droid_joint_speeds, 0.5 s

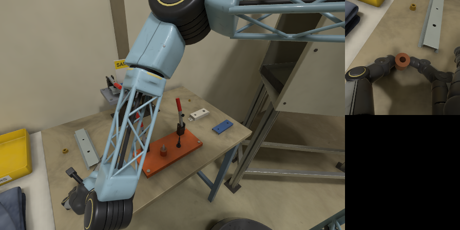R joints -7 91 38 94 32 -72 45, 737 357 25, 79 -6 -61, -1 -100 10, 23, tips 0 -25 175, 30 107 170, 0 21 177, -30 108 170. Torso joints 818. Base. Camera 334 421 583, 45 -65 -62, -80 -60 5

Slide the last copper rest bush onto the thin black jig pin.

[0.04, -0.09, 0.03, 0.16, 0.06, -0.09, 0.03, 0.94, 0.000, 0.000, 0.000, 0.000, -0.014, 0.007, 0.000, 0.000, 0.000, 0.000, -0.008, 0.005, 0.000, 0.000, 0.000, 0.000]
